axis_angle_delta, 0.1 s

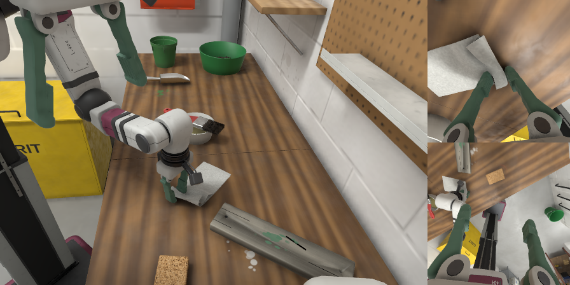R 526 41 440, 0 0 -100, 0 -100 0, 100. L 426 262 20, -1 0 -100, 4 -100 0, 26. Camera 788 -106 594, -45 65 -62, 80 60 5

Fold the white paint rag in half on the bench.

right position: 0.0 0.0 0.0
left position: 0.5 -0.6 1.4; rotation: 0.03 -0.01 1.00 2.8; gripper: 5.6
